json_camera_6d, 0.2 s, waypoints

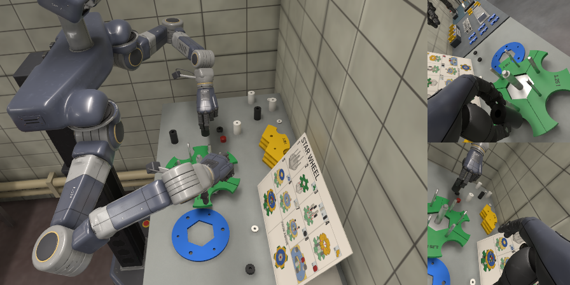R 3 105 844, 16 56 81, 40 -79 47, 96, tips 15 -12 123, 24 106 124, 6 106 126, -10 40 66, -21 39 60. L -34 -72 1190, 7 72 69, -4 -69 72, 25, tips 16 -27 124, 24 -67 125, 5 -67 125, -10 -42 56, -22 -42 51. Base. Camera 974, -7 -72 -69
{"right": {"position": [0.003, 0.105, 0.844], "rotation": [-0.904, -0.245, 0.350, 0.396, -0.789, 0.470], "gripper": 0.096, "thumb": [0.015, -0.012, 0.123], "index": [0.024, 0.106, 0.124], "middle": [0.006, 0.106, 0.126], "ring": [-0.010, 0.040, 0.066], "little": [-0.021, 0.039, 0.060]}, "left": {"position": [-0.034, -0.072, 1.190], "rotation": [-0.996, 0.080, 0.024, -0.038, -0.692, 0.721], "gripper": 0.025, "thumb": [0.016, -0.027, 0.124], "index": [0.024, -0.067, 0.125], "middle": [0.005, -0.067, 0.125], "ring": [-0.010, -0.042, 0.056], "little": [-0.022, -0.042, 0.051]}, "base": [0.000, 0.000, 0.000]}

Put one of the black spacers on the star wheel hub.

{"right": {"position": [0.003, 0.104, 0.844], "rotation": [-0.904, -0.245, 0.350, 0.396, -0.789, 0.469], "gripper": 0.096, "thumb": [0.014, -0.012, 0.122], "index": [0.024, 0.106, 0.124], "middle": [0.006, 0.105, 0.126], "ring": [-0.010, 0.040, 0.065], "little": [-0.021, 0.039, 0.060]}, "left": {"position": [-0.022, -0.044, 1.143], "rotation": [-0.997, 0.079, 0.019, -0.041, -0.692, 0.721], "gripper": 0.010, "thumb": [0.017, -0.048, 0.118], "index": [0.023, -0.059, 0.123], "middle": [0.006, -0.056, 0.121], "ring": [-0.010, -0.043, 0.056], "little": [-0.021, -0.041, 0.051]}, "base": [0.000, 0.000, -0.001]}
